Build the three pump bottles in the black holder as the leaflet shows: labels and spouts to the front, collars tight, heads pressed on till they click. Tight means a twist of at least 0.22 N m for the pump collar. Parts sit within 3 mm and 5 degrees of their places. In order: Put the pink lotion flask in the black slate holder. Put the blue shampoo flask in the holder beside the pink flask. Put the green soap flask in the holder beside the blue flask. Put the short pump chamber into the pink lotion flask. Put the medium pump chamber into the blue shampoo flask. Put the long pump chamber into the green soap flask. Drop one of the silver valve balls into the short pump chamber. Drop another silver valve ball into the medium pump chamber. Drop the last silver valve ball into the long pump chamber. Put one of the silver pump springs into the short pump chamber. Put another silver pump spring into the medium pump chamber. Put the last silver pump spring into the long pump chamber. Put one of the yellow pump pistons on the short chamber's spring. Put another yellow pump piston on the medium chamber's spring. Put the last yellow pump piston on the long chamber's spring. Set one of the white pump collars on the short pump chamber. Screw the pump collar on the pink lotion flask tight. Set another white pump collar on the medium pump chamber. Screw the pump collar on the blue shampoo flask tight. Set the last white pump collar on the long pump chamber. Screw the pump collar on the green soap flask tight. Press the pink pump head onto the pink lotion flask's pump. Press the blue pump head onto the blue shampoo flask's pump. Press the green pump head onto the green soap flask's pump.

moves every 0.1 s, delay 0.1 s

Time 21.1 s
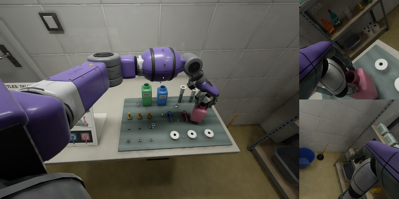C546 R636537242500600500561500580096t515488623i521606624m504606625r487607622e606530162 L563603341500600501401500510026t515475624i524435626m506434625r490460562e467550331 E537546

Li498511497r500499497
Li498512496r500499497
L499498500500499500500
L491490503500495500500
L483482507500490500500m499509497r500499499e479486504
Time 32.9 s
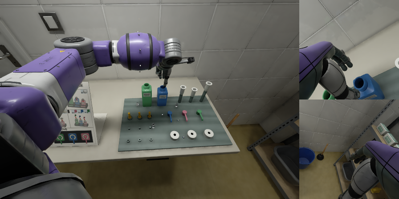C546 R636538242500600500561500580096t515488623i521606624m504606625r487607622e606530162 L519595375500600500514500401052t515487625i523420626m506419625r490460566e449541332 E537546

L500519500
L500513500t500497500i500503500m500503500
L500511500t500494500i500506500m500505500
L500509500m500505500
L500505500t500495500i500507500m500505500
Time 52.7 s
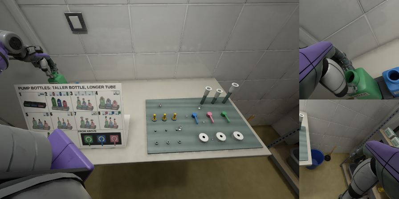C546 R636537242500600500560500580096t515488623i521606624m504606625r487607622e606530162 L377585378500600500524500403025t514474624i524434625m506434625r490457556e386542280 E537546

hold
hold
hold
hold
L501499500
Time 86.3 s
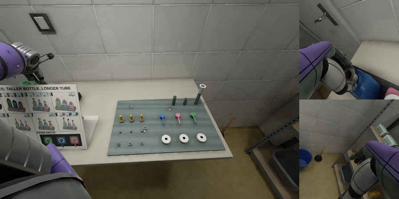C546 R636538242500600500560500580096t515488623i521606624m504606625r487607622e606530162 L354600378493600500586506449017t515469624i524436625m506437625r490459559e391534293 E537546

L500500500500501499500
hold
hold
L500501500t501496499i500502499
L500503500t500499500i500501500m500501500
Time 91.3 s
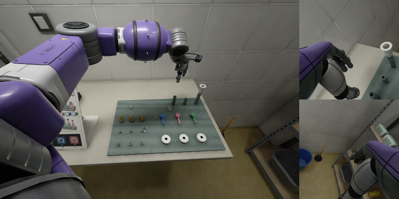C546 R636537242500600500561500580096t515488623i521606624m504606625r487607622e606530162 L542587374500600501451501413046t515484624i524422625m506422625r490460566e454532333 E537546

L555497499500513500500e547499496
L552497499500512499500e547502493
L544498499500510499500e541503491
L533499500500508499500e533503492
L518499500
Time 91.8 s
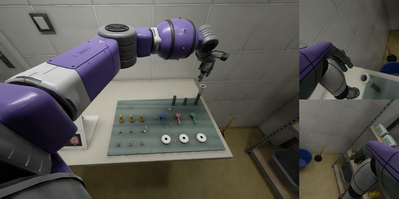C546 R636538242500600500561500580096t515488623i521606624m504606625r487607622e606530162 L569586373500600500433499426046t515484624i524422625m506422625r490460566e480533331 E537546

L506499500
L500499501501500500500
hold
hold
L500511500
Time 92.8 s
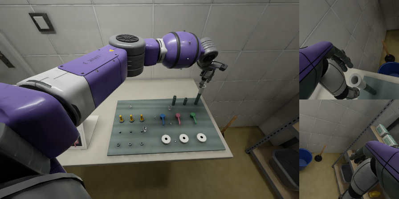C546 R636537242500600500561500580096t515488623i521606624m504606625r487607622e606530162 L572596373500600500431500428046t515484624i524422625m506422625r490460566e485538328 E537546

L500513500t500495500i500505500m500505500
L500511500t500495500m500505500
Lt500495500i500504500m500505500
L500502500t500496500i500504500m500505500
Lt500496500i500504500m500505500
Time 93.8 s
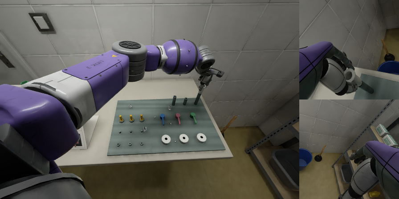C546 R636537242500600500561500580096t515488623i521606624m504606625r487607622e606530162 L572602373500600500431500428021t515471625i524434625m506437625r490460566e486542328 E537546

Lt500501500i500504500m500499500
Lt500498499i499500500m500502499
Lt500492498i499501499m500504498r500500499
Lt500493498m500503499r500500497
L499498500
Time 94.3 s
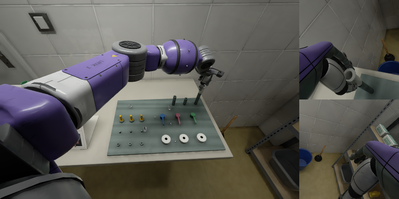C546 R636537242500600500561500580096t515488623i521606624m504606625r487607622e606530162 L572602373500600500431500428018t515470624i523436625m506438625r490460565e486542328 E537546

L500489500t500495499i500502500r500500497
L500479500t500496499m500503499r500499498e498487502
L500471500r500499498e496483502
L500466500e497482502
L500464500e499482502
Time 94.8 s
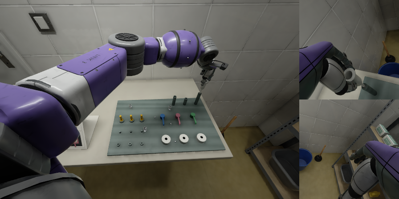C546 R636537242500600500560500580096t515488623i521606624m504606625r487607622e606530162 L572594373500600501431501428018t515470624i524436625m506438625r490459561e485537329 E537546

L500466500t500495499r500500499e497483500
L500471500
L500479500
L500489500
L500496500
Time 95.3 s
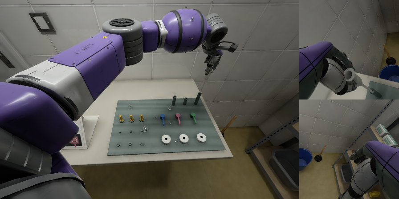C546 R636537242500600500561500580096t515488623i521606624m504606625r487607622e606530162 L572578373500600500431500428017t515470624i524436625m506438625r490459560e484529329 E537546

hold
hold
L500495500
L500489500
L500488500
L500490500
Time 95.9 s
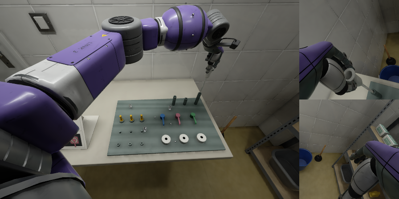C546 R636537242500600500561500580096t515488623i521606624m504606625r487607622e606530162 L572576373500600500431500428017t515470624i524436625m506438625r490459560e484528329 E537546

L501494500
hold
L500500500
hold
B499501500
B496505500
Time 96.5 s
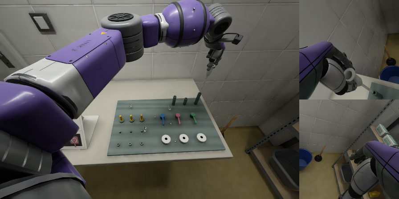C546 R636537242500600500561500580096t515488623i521606624m504606625r487607622e606530162 L572572373500600500431500428017t515470624i524436625m506438625r490459560e485527329 E537546

B491511500
B485519499
B480525499
B477530499
B475531500
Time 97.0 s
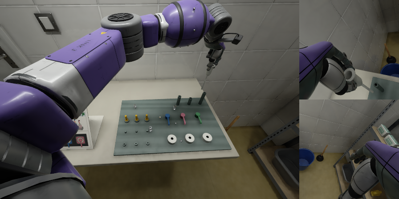C546 R636538242500600500560500580096t515488623i521606624m504606625r487607622e606530162 L572572373500600500431500428017t515470624i524436625m506438625r490459560e484527329 E537546

B476531500
B479527499
B483522499
B488515500
B494507500
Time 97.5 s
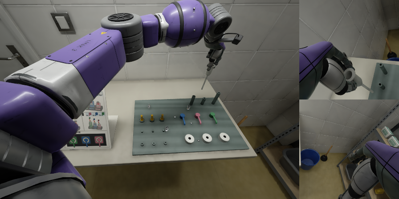C546 R636537242500600500561500580096t515488623i521606624m504606625r487607622e607530162 L572572373500600500431500428017t515470624i524436625m506438625r490459560e485527329 E537546

hold
hold
hold
hold
hold
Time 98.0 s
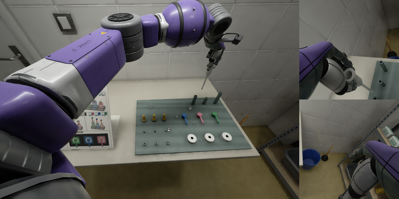C546 R636538242500600500561500580096t515488623i521606624m504606625r487607622e606530162 L572572373500600500431500428017t515470624i524436625m506438625r490459560e484527329 E537546

hold
hold
hold
hold
L485493500500499500500
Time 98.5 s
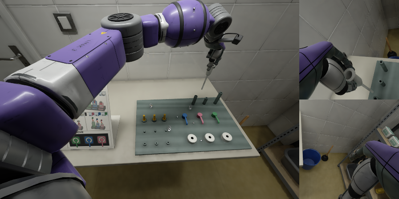C546 R636538242500600500561500580096t515488623i521606624m504606625r487607622e606530162 L572572373500600500431500428017t515470624i524436625m506438625r490459560e485527329 E537546

L469486500500497500500
L455489501500494500500t501495499i500503499m500504499r500500499
L447497501500491500500
L445502501500488500500e449498504
L445502501500487500500i499503499e450498500
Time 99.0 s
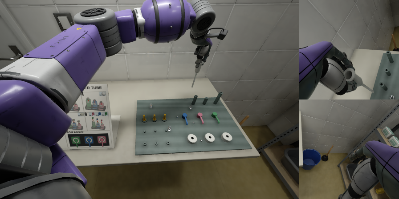C546 R636537242500600500560500580096t515488623i521606624m504606625r487607622e606530162 L557568373500600501436501423017t515470624i524436625m506438626r490459560e466525333 E537546

L445500501500487500500e453499497
L443498501500486501500e454499494
L443497501500486501500e457501492
L445498501499486500500e458500489
L445496501500486500500
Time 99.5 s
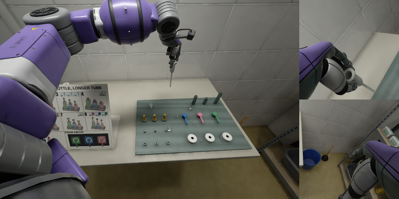C546 R636537242500600500561500580096t515488623i521606624m504606625r487607622e606530162 L524568374500600502459502409017t516470624i524437625m506439626r490459559e440525331 E537546

L445496501500486501500
L445498501500486501500
L445497501500486500500
L446496501500486500500
L444496501500486501500
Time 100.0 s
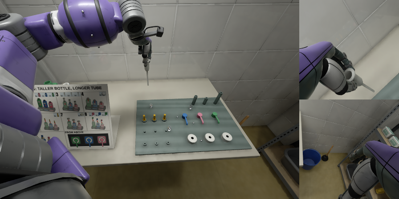C546 R636538242500600500560500580096t515488623i521606624m504606625r487607622e606530162 L494566374500600503485503401017t516470624i524437625m506439626r490459559e419527322 E537546

L446497500500487501500t500496500i500501500m500503499
L446497501500487501500r500500501
L444497501500486501500t500496499
L446497501500486500500t500495498
L444497501500486500500
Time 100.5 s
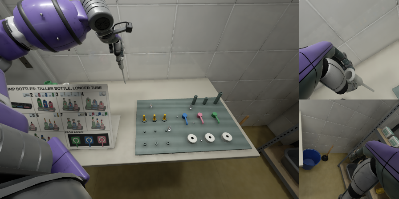C546 R636538242500600500561500580096t515488623i521606624m504606625r487607622e606530162 L463564375499600503510503401017t515470625i524436625m506439626r490459560e403530309 E537546

L445496501500486501500i499503499
L446496501500486501500m500503498e484507479
L446497500501486501500e486509480
L446497501501487501500r500500499e488508481
L446496501500487501500
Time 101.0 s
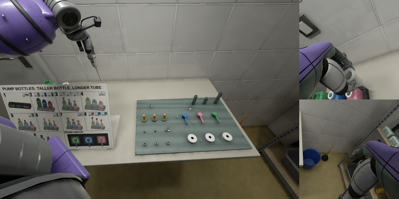C546 R635537242500600500561500580096t515488623i521606624m504606625r487607622e606530162 L432562375498600503537504407017t515470624i524437625m506439625r490459560e393533296 E537546

L445497501500486501500
L445497501500486501500
L446497501501486501500
L445497500501486501500e496504492
L445498500501487501500e497504493
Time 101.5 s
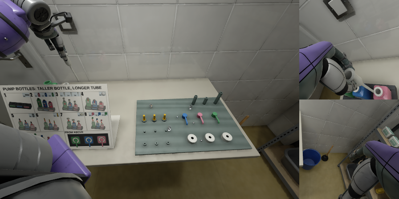C546 R636537242500600500560500580096t515488623i521606624m504606625r487607622e606530162 L403561376496600503559505420017t515470624i524437625m506439625r490459559e388534288 E537546

L445499501500488501500e498500495
L444501501500489501500e499500498
L448502501501492501500e500502500
L455502501501495501500
L464501501
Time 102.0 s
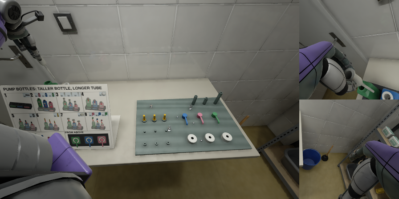C546 R636537242500600500561500580096t515488623i521606624m504606625r487607622e606530162 L373560376495600502575505434017t515470624i524437625m506439625r490459559e388536286 E537546

L481500501500499500500
hold
hold
L501499500501500501500
hold
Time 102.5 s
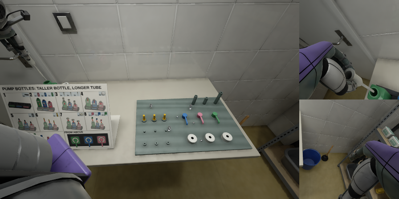C546 R635537242500600500561500580096t515488623i521606624m504606625r487607622e606530162 L363561376495600502576505436017t515470624i524437625m506439625r490459559e388535287 E537546

hold
hold
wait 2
L501500500
hold
hold
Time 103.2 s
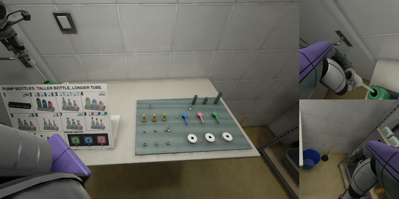C546 R635537242500600500561500580096t515488623i521606624m504606625r487607622e606530162 L363560376494600503576506436017t515470624i524437625m506439625r490459559e388535286 E537546

hold
L500505501498500501500
L499512502497500502500
L499527502
L500541500
L500548499
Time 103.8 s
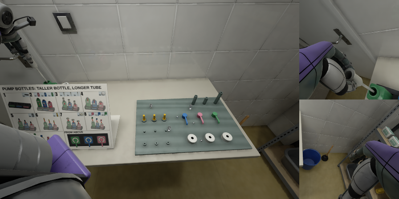C546 R635537242500600500561500580096t515488623i521606624m504606625r487607622e606530162 L363567377493600500576506436017t515470624i524437625m506439625r490459559e388535286 E537546

L500547500e498507495
L500536500
L500523500501501500500
L500516500500507500500
L500514499500514500500
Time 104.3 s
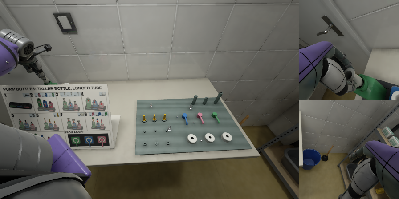C546 R636538242500600500560500580096t515488623i521606624m504606625r487607622e606530162 L363588377492600500576506435017t515470624i524437625m506439625r490459559e387538284 E537546

L499512499500517500500
L499509500501516500500
L500506500501512500500
L500504500500507500500
L500502500500503500500
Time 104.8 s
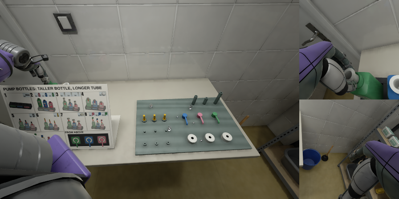C546 R636537242500600500561500580096t515488623i521606624m504606625r487607622e606530162 L363594377492600503556507418017t515470624i524437625m506439625r490459559e386539280 E537546

hold
L500500500500500499500
hold
hold
L500501500t499496500i500501500m500502500
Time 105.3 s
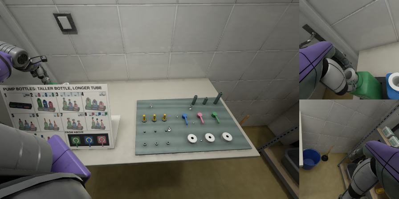C546 R636537242500600500561500580096t515488623i521606624m504606625r487607622e606530162 L363595377493600503554506416017t515470624i524437625m506439625r490459559e386539280 E537546

L500503500t500499500m500501500
L500503500t500501500i500499500m500499500
Lt500501500i500499500
L500500500t500502500i500498500m500498500
L500495500t500503500i500497500m500497500
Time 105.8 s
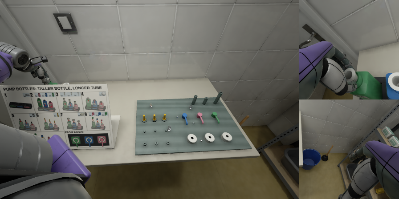C546 R636538242500600500561500580096t515488623i521606624m504606625r487607622e606530162 L363595377493600503554506416019t515471624i524435625m506438625r490459559e386539280 E537546

L500489500t500507500i500494500m500492500r500500501e499503498
L500486499t500511500i500489500m500487500r500501504
L500491499i500492500r500501505
L500497500i500495500r500501505
Lr500500503
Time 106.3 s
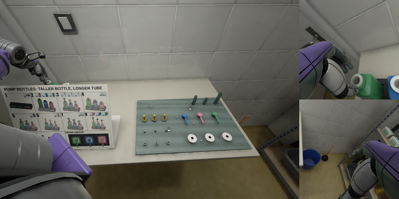C546 R636538242500600500560500580096t515488623i521606624m504606625r487607622e606530162 L363591377493600503554506416041t515481624i524425625m506425625r490460563e386540280 E537546

hold
L500499500
L500494500
L500489500
L500491500
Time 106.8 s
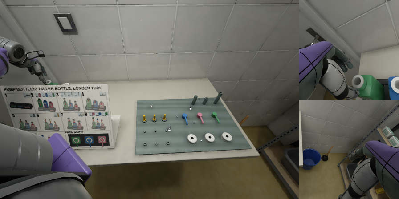C546 R636538242500600500561500580096t515488623i521606624m504606625r487607622e606530162 L363589377493600503554506416044t515483624i524424625m506424625r490460566e386540280 E537546

hold
hold
hold
L500500500 B502498500
B506492500
B513483500
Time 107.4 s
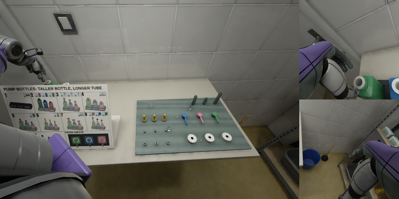C546 R636538242500600500561500580096t515488623i521606624m504606625r487607622e607530162 L363588377493600503554506416044t515483624i524424625m506424625r490460566e386539280 E537546

B518476500
B522472500
B522471500
B520474499
B515481499
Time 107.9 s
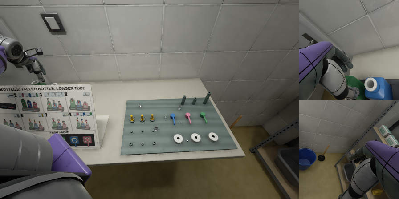C546 R636538242500600500561500580096t515488623i521606624m504606625r487607622e604530162 L363587377493600503554506416044t515483624i524424625m506424625r490460566e383539280 E537546

B509489500
hold
hold
hold
hold
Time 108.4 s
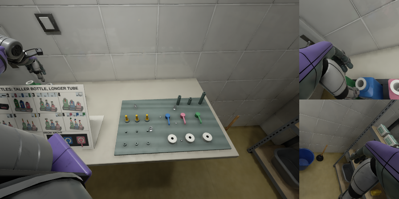C546 R636538242500600500560500580096t515488623i521606624m504606625r487607622e606530162 L363588377493600503554506416044t515483624i524424625m506424625r490460566e385539280 E537546

hold
hold
hold
hold
hold
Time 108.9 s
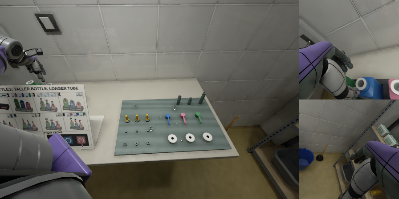C546 R636538242500600500560500580096t515488623i521606624m504606625r487607622e606530162 L363588377493600503554506416044t515483624i524424625m506424625r490460566e386539280 E537546

hold
Lt500502501i499497501m500502499
Lt500510501i497488502m499515491
Lt500520501i495480501m499528474
Lt500524498i494479498m500528458
Lt500518497i494484496m502516464
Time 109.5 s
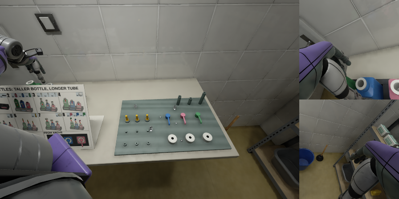C546 R636538242500600500561500580096t515488623i521606624m504606625r487607622e606530162 L363588377493600503554506416057t515499626i520406627m504447606r490460566e386539280 E537546

Lm501504482
Lm500502493
Lm500500495
hold
hold
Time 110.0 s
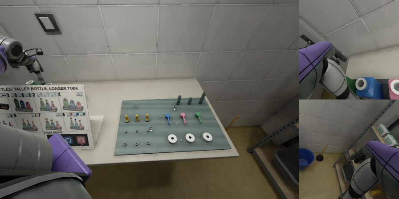C546 R636538242500600500561500580096t515488623i521606624m504606625r487607622e606530162 L363588377493600503554506416071t515512623i515395623m506457576r490460566e386539280 E537546

hold
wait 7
L517502502500501500500
L535505505500502500500t500493501i500509502
L547507506500504500500t500487501i500515502
L552508506499505500500t500486500i500517496
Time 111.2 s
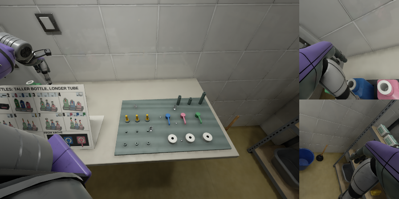C546 R636538242500600500561500580096t515488623i521606624m504606625r487607622e606530162 L373589378493600503552506415064t515508624i515400625m506457574r490460566e386539280 E537546

L555507505499506500500t500488495i500512491e503500509
L555507503499507500500t501489488i501511484e504500511
L554507500499508499500t501489484i501510487e504499511
L555508498499508499500t501491487i501510492e505497513
L555508497499508500500t501489493i501510498e506497514
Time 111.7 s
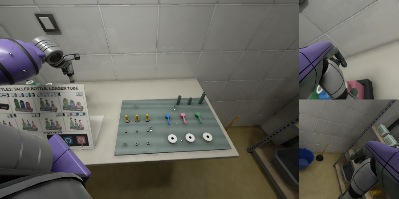C546 R636538242500600500561500580096t515488623i521606624m504606625r487607622e606530162 L403593379494600503541505409031t516486611i516423609m506457574r490460566e387538285 E537546

L555508496499508500500t501489498i501505500e508497516
L554508494499508500500t501490500i501505500e509498516
L554508492499507499500t500498500i500502499
L554508490500507499500t500497498i501508497m500500498r500500498
L554510488499508500500t500503499i500502500m500500501r500500501
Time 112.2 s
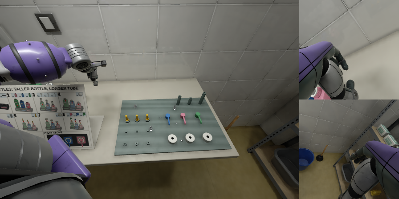C546 R636538242500600500561500580096t515488623i521606624m504606625r487607622e606530162 L433597376494600503528504404015t517474607i517432607m506457574r490460566e392536294 E537546

L551510487499508500500t500498500i500501501m500500501r500500501
L551511485499508500500t500496499i500504499m500499500r500500501
L551511483499508500500t501488496i502511495m500500497r500500497
L552511482499508500500t500500501i500499501m500500501r499500500
L550511481500508500500t500503502m500500502r500500501
